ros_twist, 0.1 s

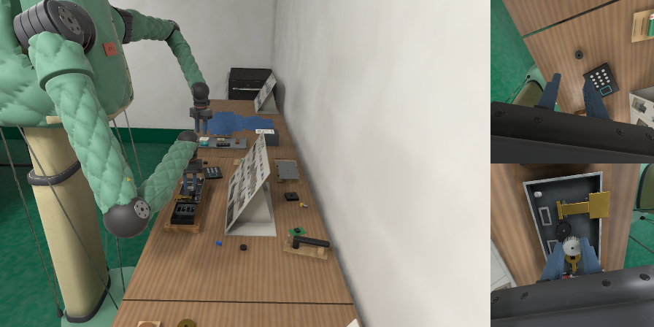R 390 29 61, 0 -1 -100, -99 -12 0, 26. L 397 395 183, 0 0 -100, 85 -52 0, 36. Base. Camera 603 -1183 745, 2 91 -42, 100 0 3

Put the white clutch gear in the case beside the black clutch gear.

right_twist: {linear: {x: 0.001, y: 0.000, z: -0.036}, angular: {x: 0.01, y: 0.01, z: -0.03}}
right_gripper: {position: 0.000}
left_twist: {linear: {x: 0.000, y: 0.000, z: 0.000}, angular: {x: 0.00, y: 0.00, z: 0.00}}
left_gripper: {position: 0.036}
cmd_vel: {linear: {x: 0.000, y: 0.000}, angular: {z: 0.00}}
